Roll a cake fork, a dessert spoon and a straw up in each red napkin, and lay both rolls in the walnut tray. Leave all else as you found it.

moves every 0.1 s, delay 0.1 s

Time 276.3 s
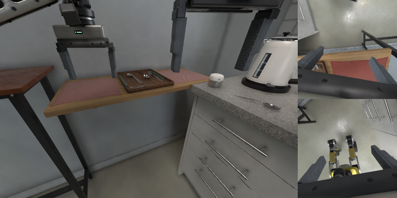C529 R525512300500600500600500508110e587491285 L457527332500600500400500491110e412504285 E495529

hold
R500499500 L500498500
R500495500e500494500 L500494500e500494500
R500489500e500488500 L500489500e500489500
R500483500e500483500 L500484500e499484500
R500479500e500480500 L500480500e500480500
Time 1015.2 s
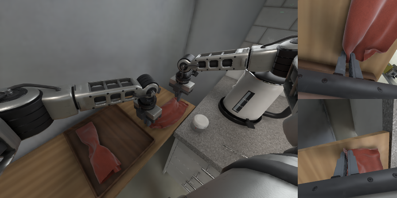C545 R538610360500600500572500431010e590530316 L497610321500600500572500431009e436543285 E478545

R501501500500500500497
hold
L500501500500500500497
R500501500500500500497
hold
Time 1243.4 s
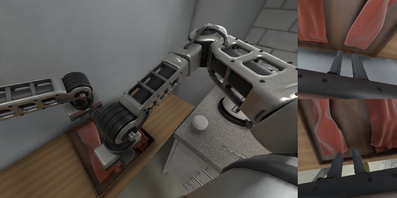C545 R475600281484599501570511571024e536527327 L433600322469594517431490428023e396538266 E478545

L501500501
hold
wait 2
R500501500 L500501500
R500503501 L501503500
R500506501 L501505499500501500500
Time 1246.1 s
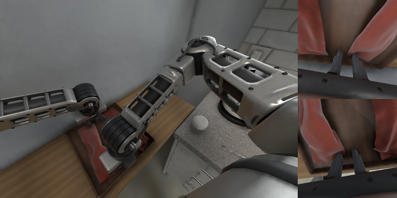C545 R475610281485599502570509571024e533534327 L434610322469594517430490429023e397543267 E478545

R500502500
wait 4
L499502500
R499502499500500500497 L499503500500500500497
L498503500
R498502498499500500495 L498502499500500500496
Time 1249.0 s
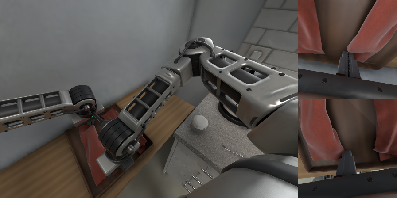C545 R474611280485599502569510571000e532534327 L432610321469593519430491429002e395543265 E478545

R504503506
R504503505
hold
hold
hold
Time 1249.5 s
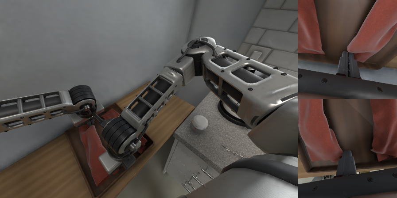C545 R475611281484599501569510571000e533534327 L432610321469593519430491429002e395543265 E478545

R504502505
R506501506
R506497505501500499500
R506494504501500498514
R503491502501500499512
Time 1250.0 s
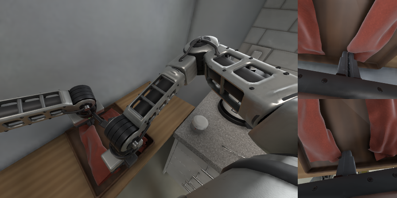C545 R477610282485599502570509571000e535532327 L432610321469593519430491429002e395543265 E478545

R501490501500500499518
R500492500500500500500
R500495500
hold
R500499500
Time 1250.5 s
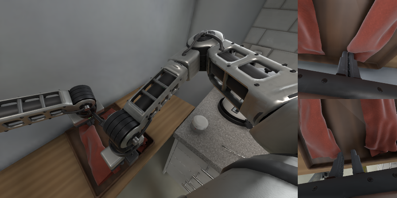C545 R477606282486599503570508571018e536530327 L432610321469593519430491429002e395543265 E478545

hold
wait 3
L500500499
L500499498
L501496498
L502492499499500499500
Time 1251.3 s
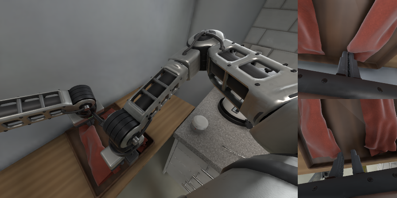C545 R477606282486599503570508571018e536530327 L432609320469593518430491429002e395542265 E478545

L502490500
L502489499
L502488499
L502488499
L502490499
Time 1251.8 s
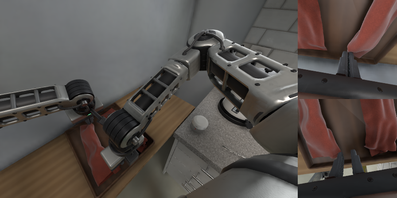C545 R477606282486599503570508571018e536530327 L433603320470594518430491429002e394539265 E478545

L501492500
L501494501
L501496501
hold
hold
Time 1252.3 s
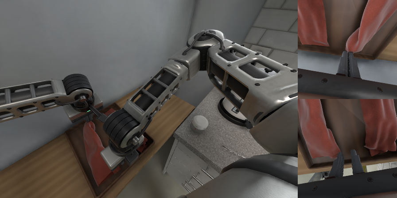C545 R477606282486599503570508571018e536530327 L434600320470594517430491429002e395538265 E478545

hold
hold
R498500499
R496500498500500500503
R494499498
R492498498500500499497
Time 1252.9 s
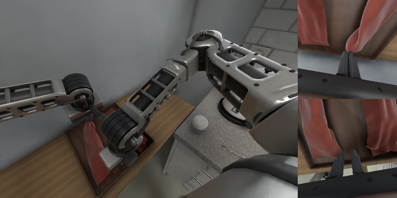C545 R476605282486599503570508571021e534530327 L434600320470594517430491429002e395538265 E478545

R492498497
R493499498501500500500
R496502498
R497504499
R497507499
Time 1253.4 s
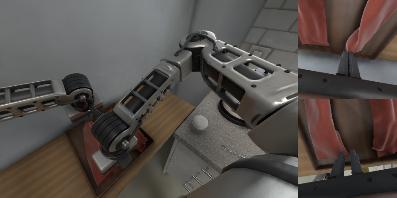C545 R473606281487599504570507571015e530531326 L434600320470594517430491429002e395538265 E478545

R498508500
R499507500
R500506500
R500504499
hold
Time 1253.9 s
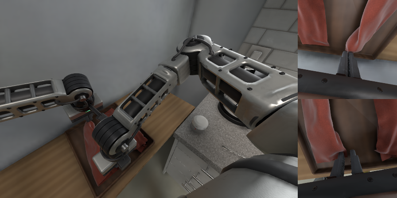C545 R472609280487599504570507571015e529533326 L434600320470594517430491429002e395538265 E478545

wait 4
R500501501
R500502501
R499502500
R499502500
R500503500
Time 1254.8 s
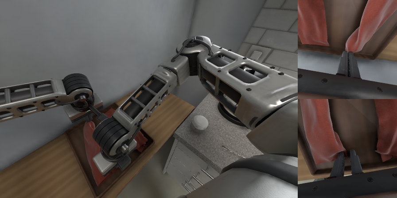C545 R472610280487599504570507571015e529533326 L434600320470594517430491429002e395538265 E478545

R500502500
hold
hold
R500501500
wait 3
R500502500
hold
R500502500
hold
R500502500500500500496
R501502501
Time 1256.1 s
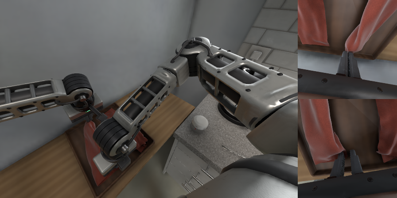C545 R472610280486599504570507571011e529534326 L434600320470594517430491429002e395538265 E478545

R502502502500500500497
R502503502
R502503502500500499495
R503502503
R503503503
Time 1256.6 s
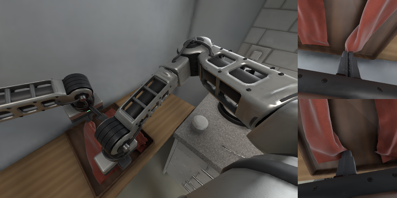C545 R473610281486599503570507571000e531534326 L434600320470594517430491429002e395538265 E478545

R502503502
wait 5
R501500501
R502499501
R501496501501500500500
R500493500501500500515
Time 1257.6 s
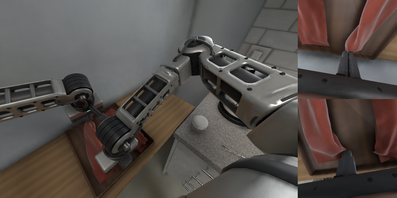C545 R473610282487599503570507571000e531533326 L434600320470594517430491429002e395538265 E478545

R500492499
R501492498500500500508
R501494499
R500496500
hold
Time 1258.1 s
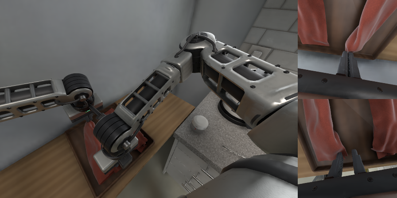C545 R473606281487599504570507571022e531531326 L434600320470594517430491429002e395538265 E478545

hold
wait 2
R500501499500500499500
R500502499
R499504499501500499500
R499506499
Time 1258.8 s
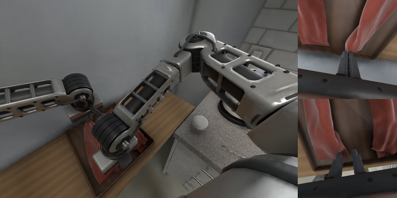C545 R473606281488599504570506571022e530531326 L434600320470594517430491429002e395538265 E478545

R500507499
R500506500
R500504500
hold
hold
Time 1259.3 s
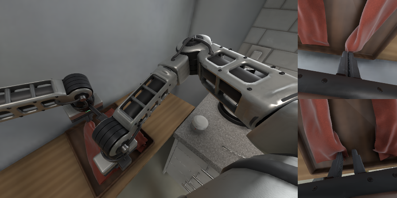C545 R473609281488599505570505571022e529533326 L434600320470594517430491429002e395538265 E478545

hold
R500501500
hold
R500502500
R500502500
R499503500
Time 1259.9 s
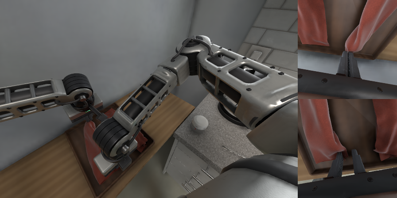C545 R473610281488599505570505571022e529533326 L434600320470594517430491429002e395538265 E478545

hold
R500502501
R500502501
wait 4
R500502501
R500503501
hold
R500502501500500500496
R501502502 L500500500
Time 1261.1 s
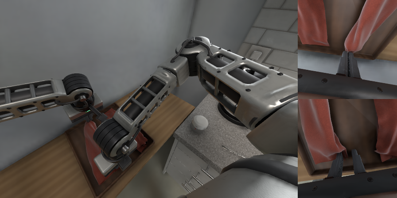C545 R473610281488599505570505571021e529533326 L434600320470594517430491429002e394538265 E478545

R502503502500500499496
R502503502
R503503503501501499495
hold
R503503503501500499497
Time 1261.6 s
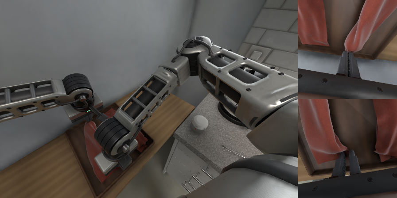C545 R473610281488599505570506571010e530533326 L434600320470594517430491429002e395538265 E478545

R503503503
R503503503500500500495
R503503503
hold
hold
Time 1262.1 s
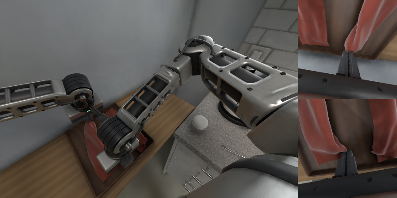C545 R474610282487599504570506571002e531533326 L434600320470594517430491429002e395538265 E478545

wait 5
R501500500
R501499501
R500496500
R500491500500500499500
R499489499
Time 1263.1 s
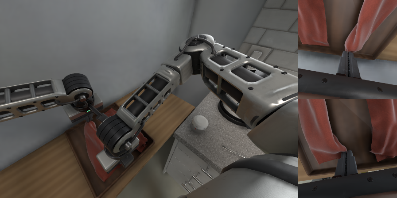C545 R474608282488599505570505571002e531532326 L434600320470594517430491429002e395538265 E478545

R498489498
R498489498
R498489498
R499490498
R499491498
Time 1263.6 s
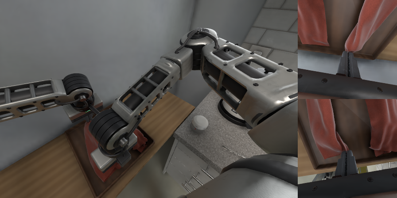C545 R473602281488599505570505571002e531528326 L434600320470594517430491429002e395538265 E478545

R499493498
R500496498
hold
hold
R500500500
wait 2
R499499500 L499498500
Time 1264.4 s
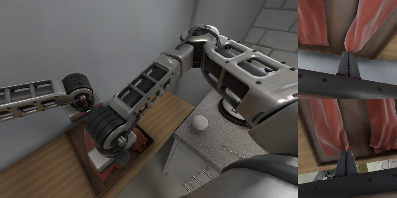C545 R473600281488599505570505571002e530527326 L434600320470594517430491429002e395538265 E478545

R498497499 L498497499501499500500
R497495498501499500500 L497495498
R496494497 L496494497501500499500
R496493495500500500500 L495493496501500499500
R495493495 L494493495502500499500
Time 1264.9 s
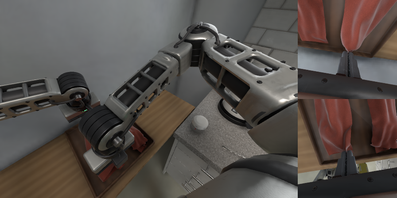C545 R472597279488599505570504572002e528526325 L432597318471594519431493428002e392537263 E478545

R495494494 L494494495
R495494494 L494495495501500499500
R494495494 L494496494
R493496494 L495496493501500499500
R493496493501500500500 L495496493
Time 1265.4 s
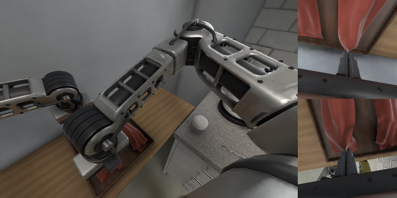C545 R468594276488599505570504572002e524524324 L429594315472594521430496428002e388535258 E478545

R494496494 L495497495
R495497496 L496498496
R496499498 L497498497
R498500498
L499500500
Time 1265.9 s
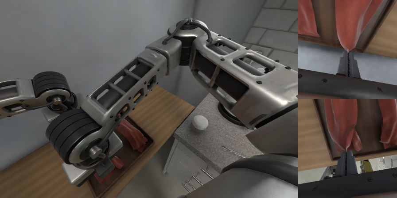C545 R466593274488599506570504571002e520524322 L427593313473594521430496428002e386535256 E478545

hold
R500500500500499499500
hold
hold
R499499500500501501500
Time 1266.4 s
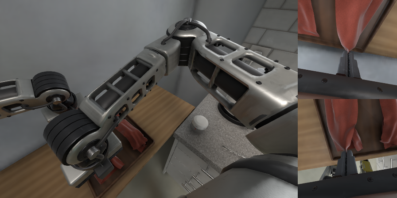C545 R466593274489599506569503572002e520524322 L427593313472594521430496428002e386535256 E478545

R498498499 L500501500
R497497498500500502500 L499501500
R496496497499500503500 L499501499
R494496497499501504500 L499501499
R493496496499501504500 L499501499
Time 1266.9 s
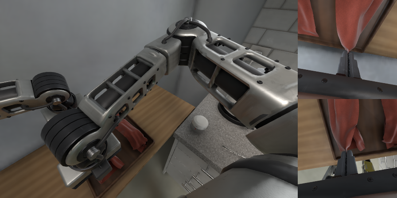C545 R464592272485599505570507571002e520523322 L426594313472594521430496428002e386535256 E478545

R493497494499500503500 L499501499499500500500
R494497494499500503500 L499501499
R493497495499501503500 L499501499499500501500
R492498494499501503500 L499501498
R492498494499500503500 L499501498
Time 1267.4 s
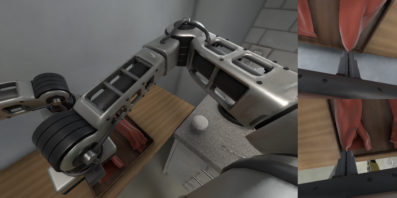C545 R460590269479598504570513570002e518524321 L426594312472594520430494428002e386535255 E478545

R493499494499500503500
R494500496
R496500497500500501500 L500500500
R498500498500500501500
hold
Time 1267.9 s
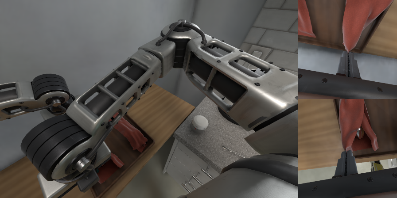C545 R457590267476597503570515570002e516524320 L425595312472594520430494428002e386535255 E478545

L500500500
hold
L499500499499500500500
R500501499 L498500498
R499501498 L497498498499500501500
R498502496 L496498496
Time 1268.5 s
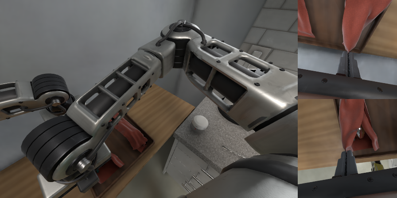C545 R457590267476597503570516570002e516525320 L425595311472594519431493428002e385535255 E478545

R498502495499499501500 L494498494499500502500
R497503495 L492498493498500502500
R497503495499500501500 L491498492498500502500
R496503493 L491499492498500502500
R495502493499500501500 L491500492498500502500
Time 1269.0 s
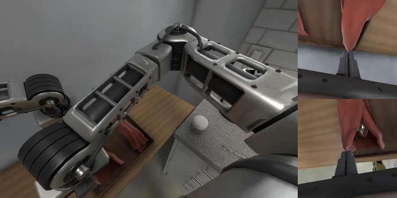C545 R456591264474597501569517570002e514526319 L421593308468593517431489429002e384534252 E478545

R495503493498500501500 L492501491498500502500
R496503493 L492502491
R496503494499500501500 L493502492499500501500
R496502496 L494502493498500501500
R497502497499500501500 L495502495
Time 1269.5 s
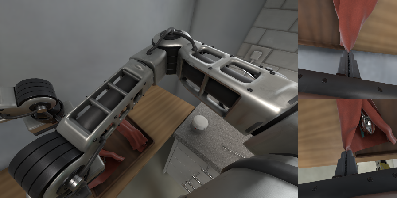C545 R453593261473596499569520570002e511528318 L417594303466593514431485429002e382534249 E478545

R498501498 L497501497499500501500
hold
R500500499
L499500500
hold
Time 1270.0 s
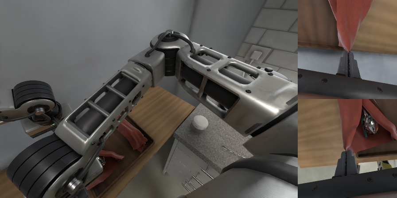C545 R453593260472596498568521570002e511528318 L416595302465593513431484429002e381534248 E478545

hold
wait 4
R500500501 L501499501
R501499502 L503498503501500500500
R502498503 L505496505502500499500
R503498505501500500500 L506496506502500498500
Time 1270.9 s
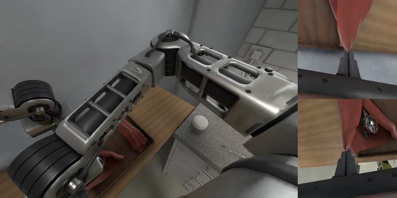C545 R453593260472596498568521570002e511528318 L416594303465593514431484429002e382534249 E478545

R504498505 L507497508502500498500
R504498505501500499500 L508497509502501498500
R504499505 L509499509503501498500
R504500506501500499500 L508501508503500498500
R504501506 L508504508502500497500
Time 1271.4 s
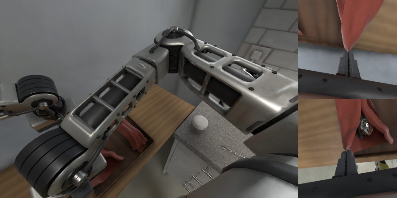C545 R455592263473596500569519570002e514527319 L421593307469593518430490429002e383534251 E478545

R504502507502500500500 L509506509502500497500
R504502506502500500500 L509507508503500498500
R503502506502500499500 L509506507503500498500
R503502505502500499500 L508505507502500498500
R503502505502501499500 L507506508502500498500
